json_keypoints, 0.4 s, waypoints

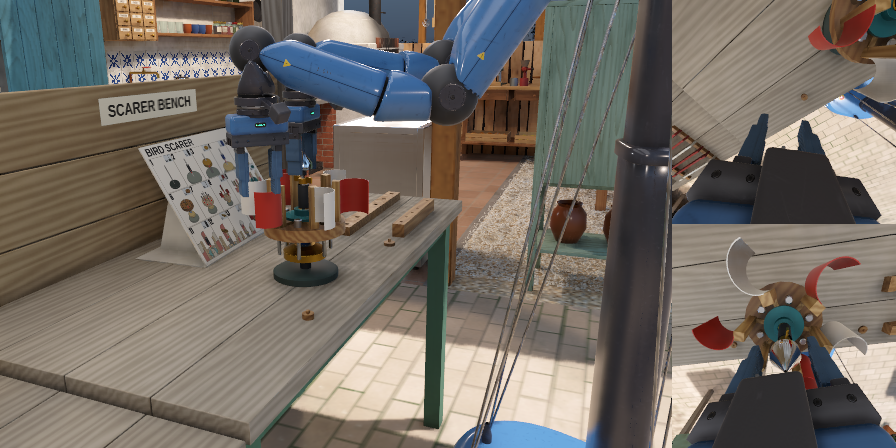R 563 81 239, 0 0 -100, -14 -99 0, 64. L 576 312 244, 0 0 -100, -84 -54 0, 44. Base. Camera 241 1270 464, 20 -94 -27, -98 -20 -2
{"right": {"points": [562.9, 81.1, 358.9, 568.9, 122.5, 238.7, 556.9, 39.0, 239.0]}, "left": {"points": [575.4, 312.5, 364.4, 548.9, 294.8, 244.4, 602.6, 329.4, 244.5]}, "base": [0.0, 0.0, 0.000]}

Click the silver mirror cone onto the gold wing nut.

{"right": {"points": [562.8, 74.1, 401.8, 568.8, 115.5, 281.7, 556.7, 32.1, 281.9]}, "left": {"points": [575.5, 312.2, 364.6, 549.0, 294.5, 244.5, 602.7, 329.1, 244.6]}, "base": [-0.1, -0.2, 0.000]}
